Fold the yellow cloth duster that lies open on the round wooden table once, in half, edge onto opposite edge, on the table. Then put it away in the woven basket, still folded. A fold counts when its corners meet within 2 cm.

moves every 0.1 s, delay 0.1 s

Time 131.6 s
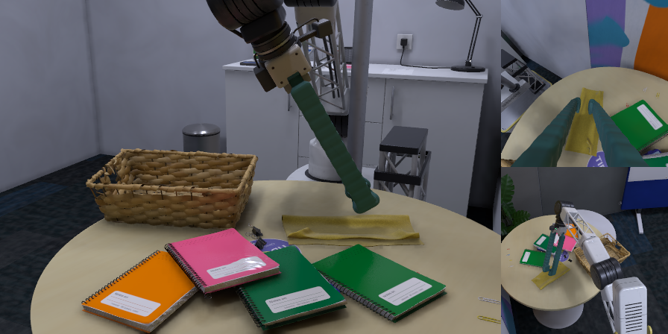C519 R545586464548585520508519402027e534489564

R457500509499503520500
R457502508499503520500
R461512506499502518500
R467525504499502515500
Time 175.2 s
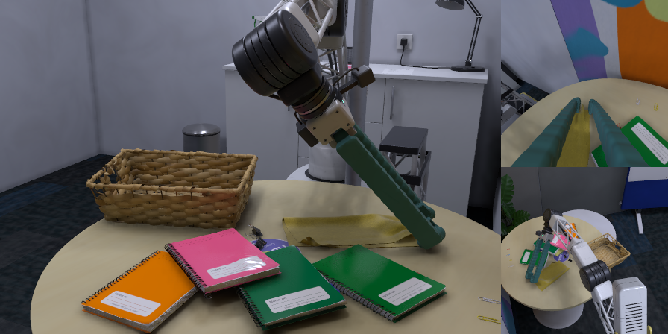C519 R573596450565573522501528404028e538505551

R494481500498500500500
R480474499496500504500
R466474499494499508500
R454482498494499512500
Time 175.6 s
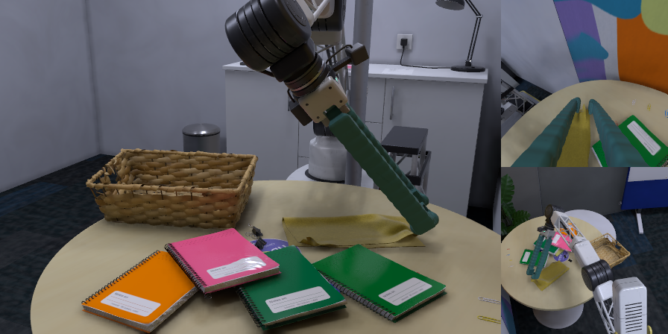C519 R567588449562576518500523403028e537502553

R450492497495499516500
R449498496495499518500
R448500497494499518500
R448502497494499519500
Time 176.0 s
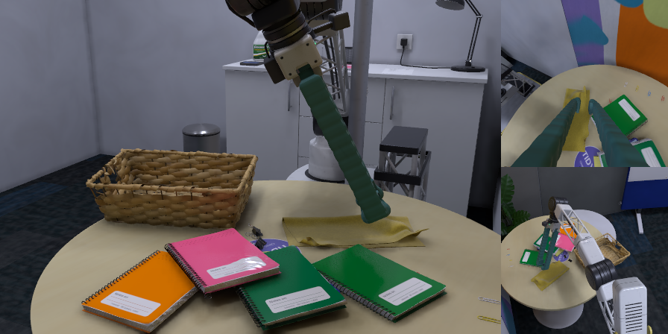C519 R546584448545589513497516401028e536496558

R450504497495500519500
R457512497496500518500
R465517499497499516500
R477518499498499512500
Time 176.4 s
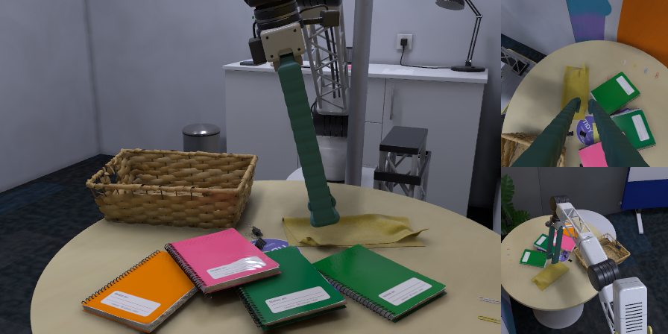C519 R526588448523597507494509401028e538489563

R488514499499499509500
R495507500
hold
hold
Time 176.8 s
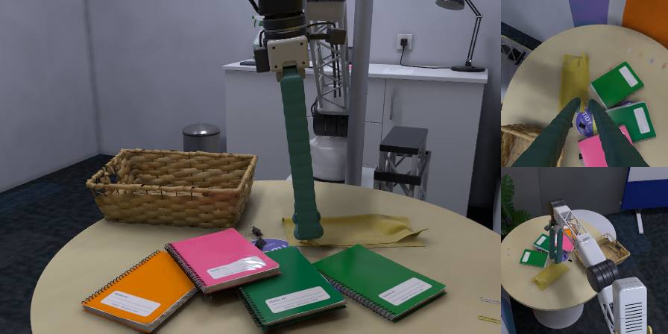C519 R521593448514599507495508400028e541486564

hold
R500508501499501501500
R500515501
R500514501
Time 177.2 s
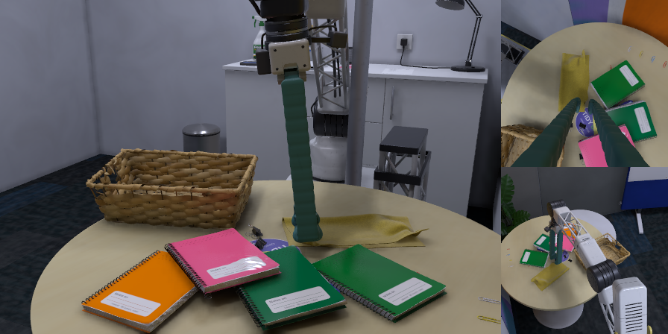C519 R521595448513599506494507400028e541485565

R500509500
R500503500
hold
hold
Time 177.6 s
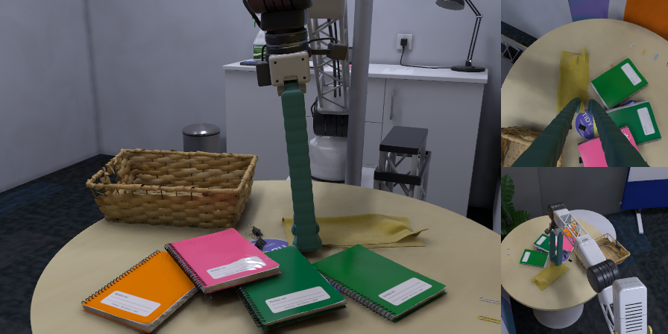C519 R520598448512599506494507400028e542485565

R500500500500500500472
hold
hold
hold
hold
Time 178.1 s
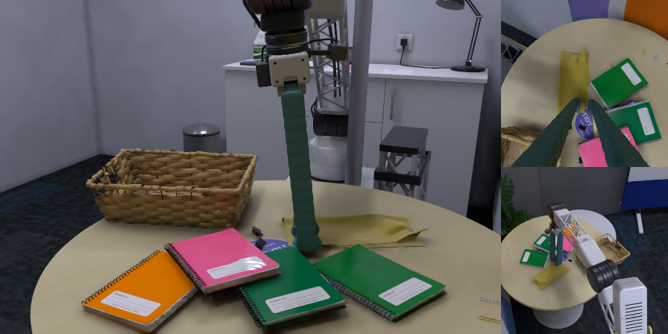C519 R520599448512599506494507400025e542485565

hold
hold
hold
R500499501
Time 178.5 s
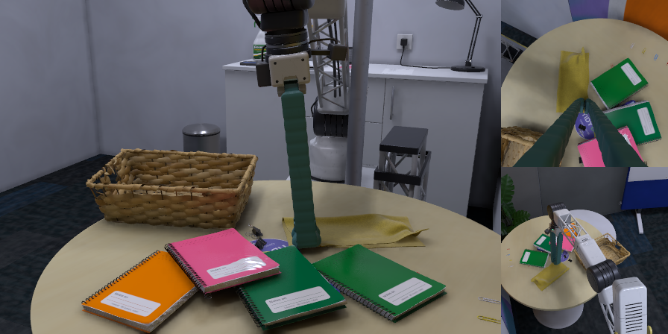C519 R520599448512599506494507400001e542485565

hold
hold
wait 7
R500497501
R499493502
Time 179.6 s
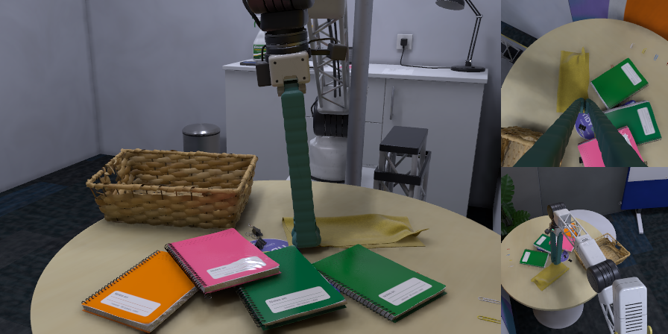C519 R520598448512599506494507400000e542485565

R498489504
R497487506
R494490507
R491495507
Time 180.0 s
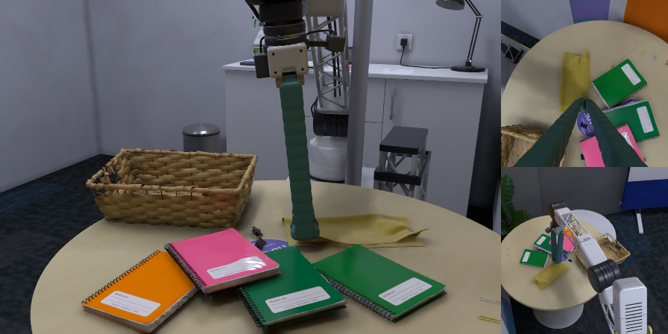C519 R520595449512599506494507400000e541483567

R491502504
R494507501
R498508499
R500505499
